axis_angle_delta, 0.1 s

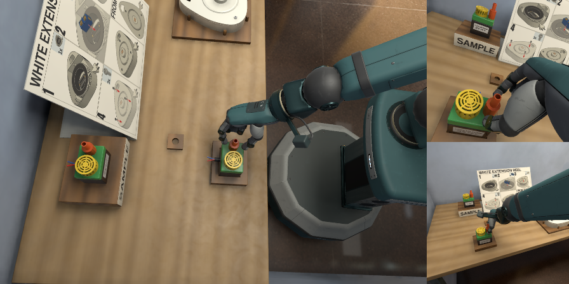R 532 139 100, 8 35 -93, 98 -22 0, 19, tips 11 23 124, 16 71 125, 7 44 66. Camera 604 366 769, -3 -32 -95, -99 -11 7

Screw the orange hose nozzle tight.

position: 0.0 0.0 0.0; rotation: 0.86 -0.47 0.19 0.1; gripper: 2.3; thumb: 0.3 -0.2 0.1; index: -0.1 0.2 0.0; middle: -0.1 0.0 0.6
